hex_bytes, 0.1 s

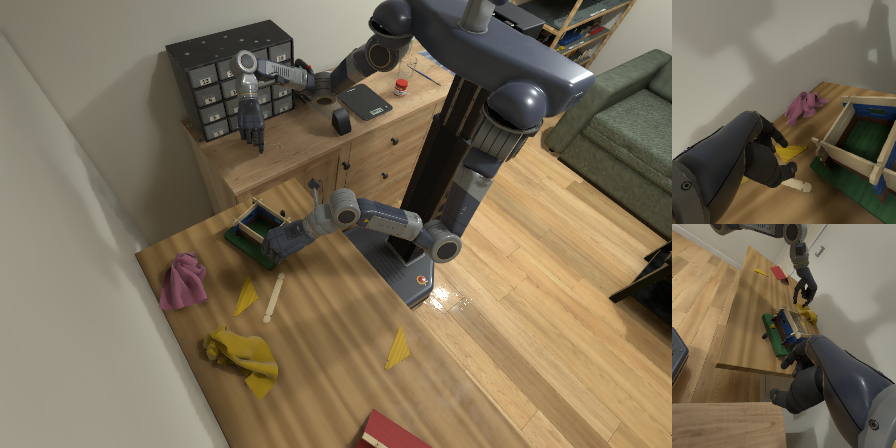R -181 771 836, 4 99 -15, 23 -16 -96, 21, tips 15 22 124, 15 72 126, 6 43 74, -10 40 66, -21 39 60. L -97 789 456, -30 95 -1, 88 28 38, 14, tips 15 -26 124, 15 -67 126, 7 -44 74, -10 -40 66, -21 -39 59. Base. Camera 904, 7 82 57, 100 -8 0

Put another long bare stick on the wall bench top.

800800800800800800C898008008008008008008008008008008008008008008008B18287E07AD7C772ED90800800800800800800800800800800800800800800800800800800
